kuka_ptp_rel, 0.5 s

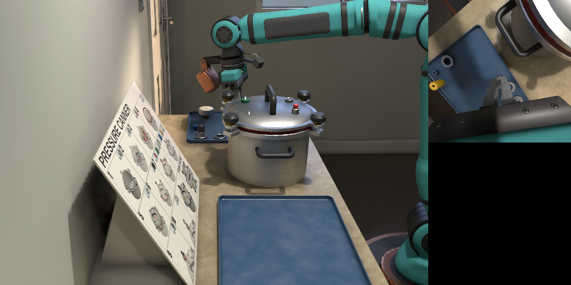R joints 21 4 95 1 91 4, 619 -211 966, -16 7 -98, 42 91 0, 8. Camera 820 1115 1439, -9 -91 -40, -100 9 0

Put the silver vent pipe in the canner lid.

PTP_REL {A1 -1.01, A2 -0.27, A3 -3.46, A4 -0.64, A5 3.86, A6 -3.79}
GRIP(0.0)
